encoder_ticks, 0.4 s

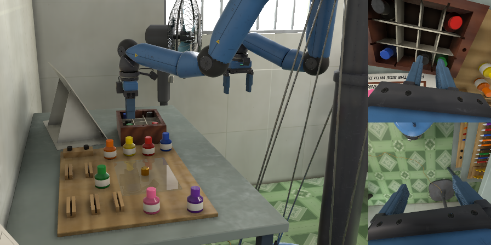R joints 0 -6 117 0 -111 33, 391 -216 120, 0 0 -100, 54 84 0, 94. L joints 4 22 77 0 -98 43, 569 248 92, 0 0 -100, -73 68 0, 30. Torso joints 765. Base. Camera -396 1317 496, 54 -79 -29, -82 -57 1
2050,1982,3377,2048,787,2419,94,2091,2296,2920,2048,932,2539,30,765,0,0,2048

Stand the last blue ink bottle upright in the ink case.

2050,1982,3377,2048,787,2419,94,2130,2141,3154,2046,847,2499,37,765,0,0,2048
